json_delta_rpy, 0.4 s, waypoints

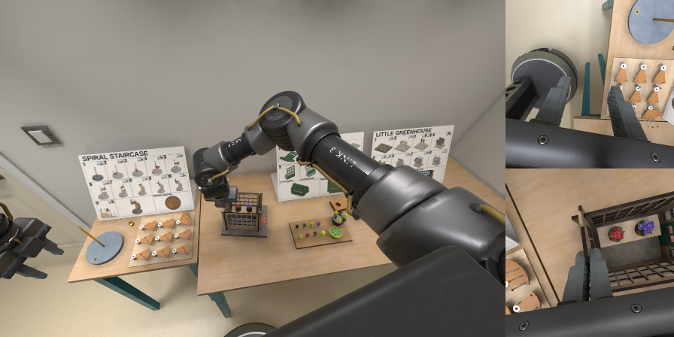R 583 -84 164, 35 -15 -92, -40 -92 0, 4. L 460 382 295, 0 0 -100, 92 -38 0, 44. Base. Head -20 46. Camera 125 -28 800, 66 -24 -71, -35 -94 0

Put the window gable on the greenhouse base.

{"right": {"rotation": {"roll": 0.2, "pitch": 0.5, "yaw": 0.0}, "grip": 0.14}, "left": {"position": {"x": 0.2, "y": 0.3, "z": -1.0}, "rotation": {"roll": 0.0, "pitch": -0.3, "yaw": 0.0}}, "base": {"forward": 0.2, "left": 0.0, "turn_left": 0.0}}
